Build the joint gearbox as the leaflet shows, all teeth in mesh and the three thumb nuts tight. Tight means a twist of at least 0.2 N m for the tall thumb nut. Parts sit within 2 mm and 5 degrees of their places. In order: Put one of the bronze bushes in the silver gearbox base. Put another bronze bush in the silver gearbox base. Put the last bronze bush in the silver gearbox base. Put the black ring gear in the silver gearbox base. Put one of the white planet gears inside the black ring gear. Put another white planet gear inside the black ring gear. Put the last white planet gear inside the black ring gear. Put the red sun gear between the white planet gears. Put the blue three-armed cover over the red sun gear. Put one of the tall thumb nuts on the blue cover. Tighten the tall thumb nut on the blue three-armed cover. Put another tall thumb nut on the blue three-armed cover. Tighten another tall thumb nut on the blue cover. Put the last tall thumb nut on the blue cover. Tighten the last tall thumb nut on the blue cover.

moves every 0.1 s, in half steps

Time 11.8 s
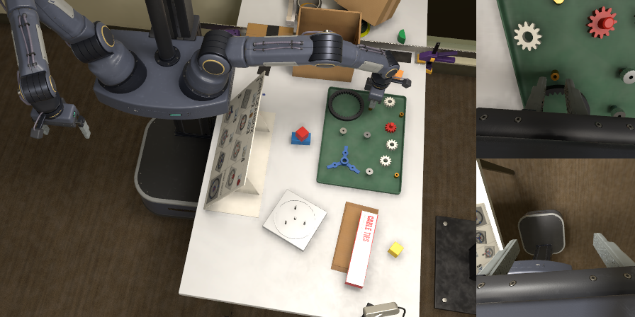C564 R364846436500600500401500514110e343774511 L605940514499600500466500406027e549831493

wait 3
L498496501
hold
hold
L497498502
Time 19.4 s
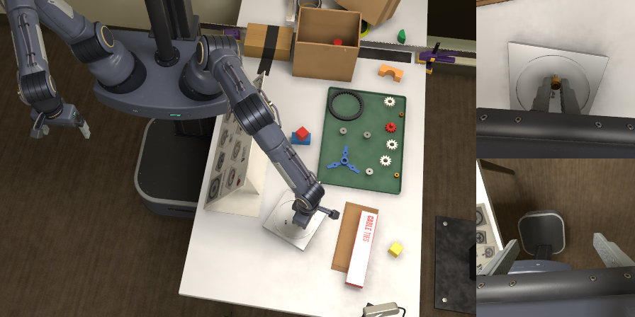C564 R364846436500600500401500514110e343774511 L537941401501600500447500415014e497824436

L498502501500536500500
L501500502500536500500
L501498502500534500500
L502498503500534500500
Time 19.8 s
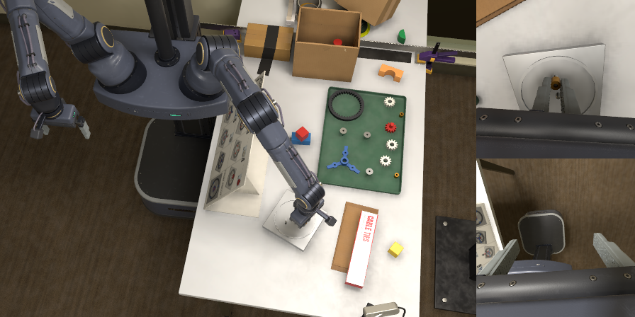C564 R364846436500600500401500514110e343774511 L537942401501600500426500432014e499823437

L501498504500534500500
L498498504500536500500
L497498502500532500500
L498498501500520500500
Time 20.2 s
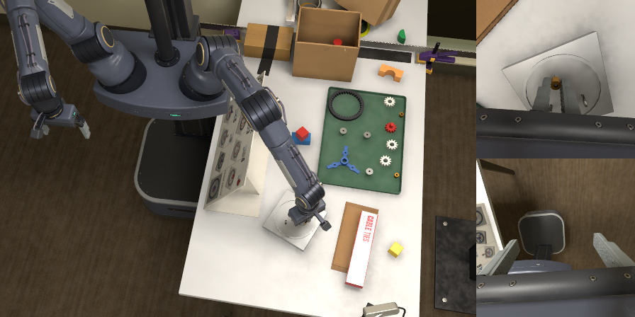C564 R364846436500600500401500514110e343774511 L537942401501600500412500453014e502823438

L499500503
L499502503
L498504501
L498506501
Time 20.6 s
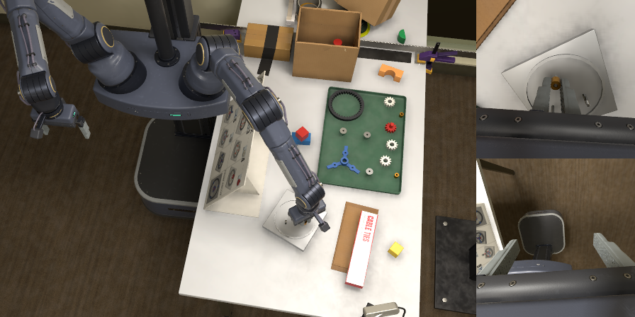C564 R364846436500600500401500514110e343774511 L537942401500600500410500456014e502823438

L499506503
L499508503
L499508503
L499508503
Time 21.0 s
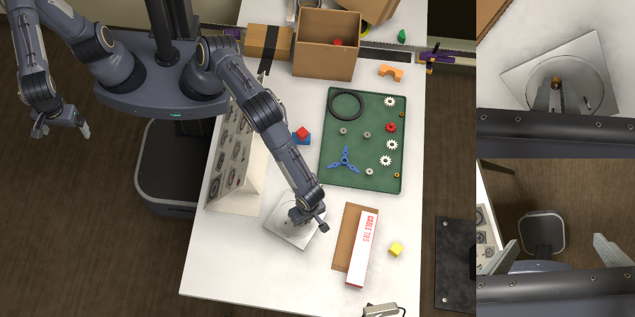C564 R364846436500600500401500514110e343774511 L537944401500600500410500456014e503825438

L499508503500500500510
hold
hold
hold
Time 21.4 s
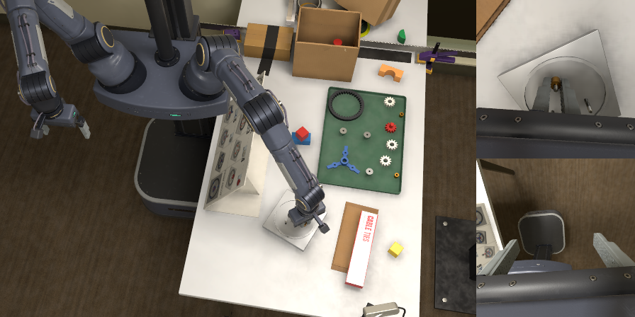C564 R364846436500600500401500514110e343774511 L537946401500600500410500456019e503826437

L498498501
hold
hold
hold
L499482503
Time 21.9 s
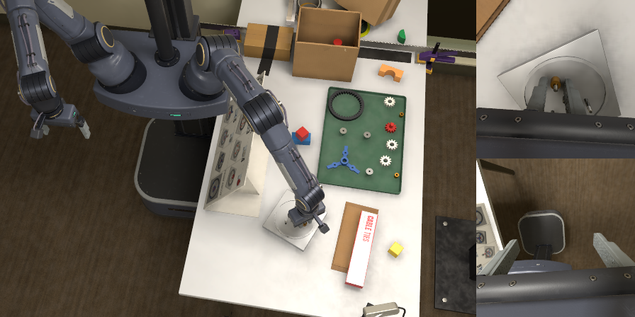C564 R364846436500600500401500514110e343774511 L537946401500600500410500456024e503826437

L502462503500500500503
L517440510497494499500
L536432521497486499500
L563448537496480498500
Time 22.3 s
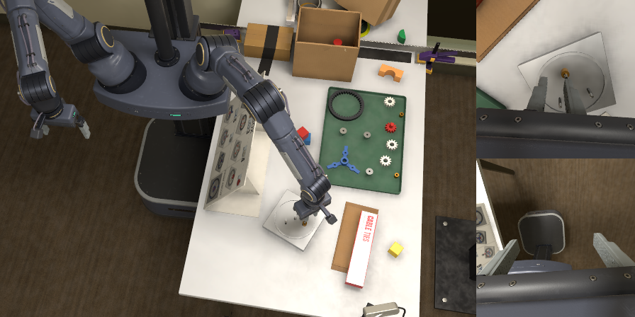C564 R364846436500600500401500514110e343774511 L542933404501600498414500450027e503817441

L585472547496476498500
L594490553495472496500
L596496553495468496500
L596498553494466494500e541516518
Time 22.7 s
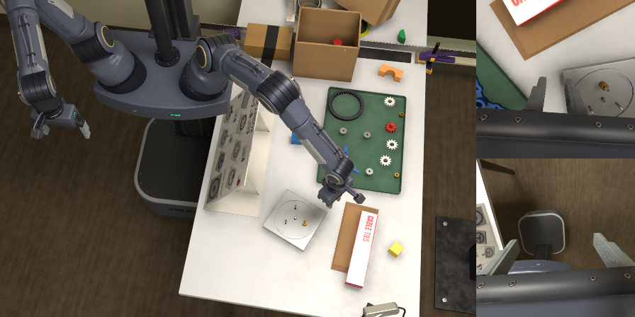C564 R364846436500600500401500514110e343774511 L563932415504600495427500432027e513817447

L596498553494466494500
L596498553496464493500
L597498555496464493500
L595498554496466493500
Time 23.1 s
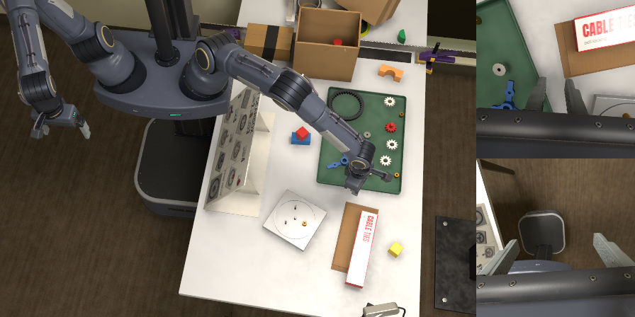C564 R364846436500600500401500514110e343774511 L584932426510599494447500415027e522821452

L597498555494464492500
L597498555496466491500
L594498553497468492500
L592506554498472494500
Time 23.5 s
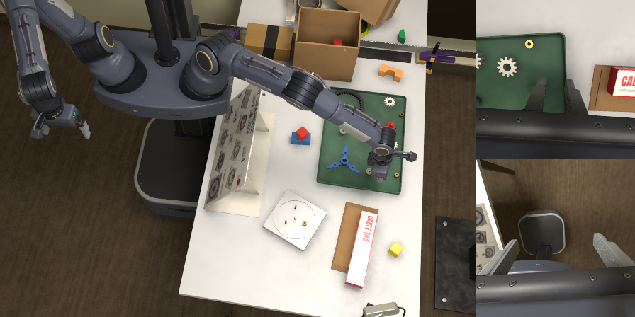C564 R364846436500600500401500514110e343774511 L605932438517598495470500405027e531829457

L584514549497476495500
L566528540497480495500
L544536526499486496500
L522534514501492497500
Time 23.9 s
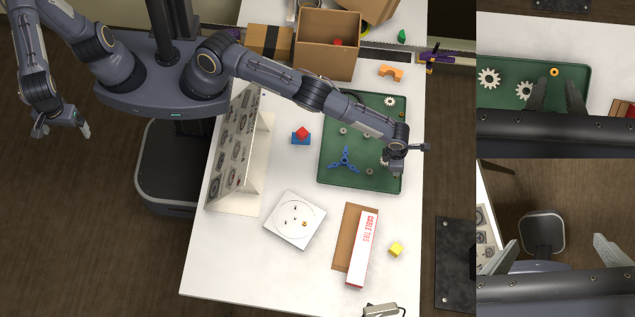C564 R364846436500600500401500514110e343774511 L617939445520598497482500402027e539842462

L509526506
L501512502
L498502501499500498500
hold
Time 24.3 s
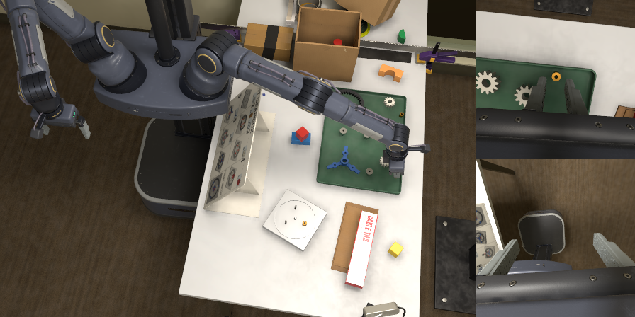C564 R364846436500600500401500514110e343774511 L618941445520598496483500401027e540845463

hold
L500510500
L503524501
L503532501
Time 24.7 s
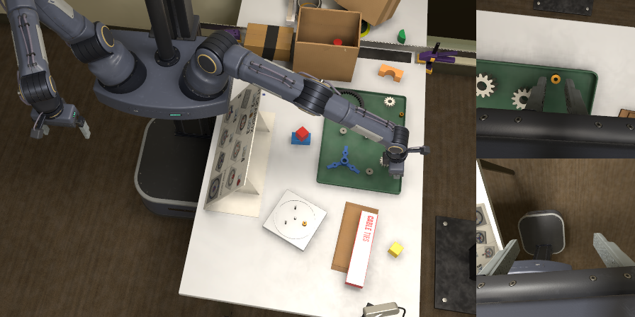C564 R364846436500600500401500514110e343774511 L619945445520598496483500401027e540848463

L503528501
L500522500
L498514501
L498506501
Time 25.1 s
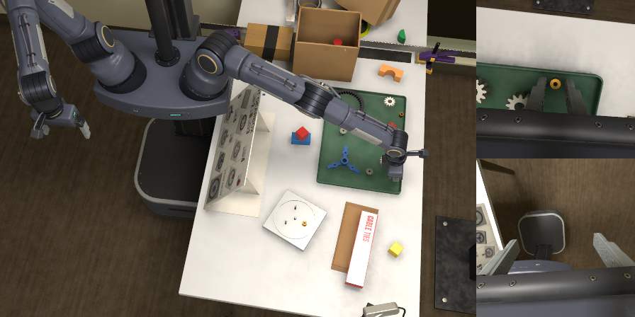C564 R364846436500600500401500514110e343774511 L619950445520598496483500401027e541853464

hold
hold
L499498503500500500473
hold
hold
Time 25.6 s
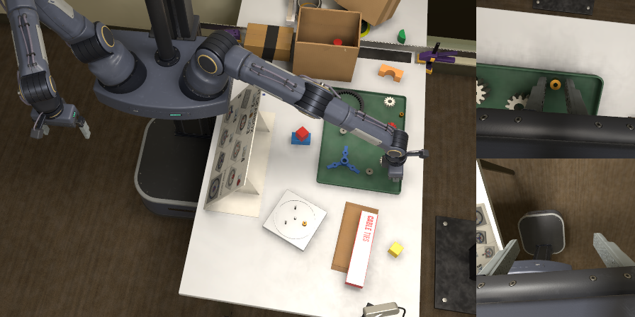C564 R364846436500600500401500514110e343774511 L619950445520598496483500401022e541854464

hold
hold
hold
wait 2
L497482502
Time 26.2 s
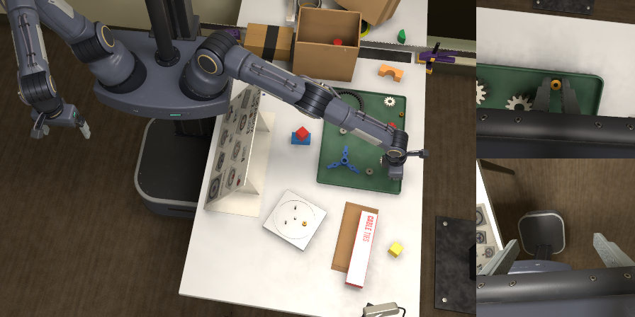C564 R364846436500600500401500514110e343774511 L619950445520598496483500401014e541854464

L496462501
L491438497500504500500
L478424496500508500500
L453424488500510500500e465408473
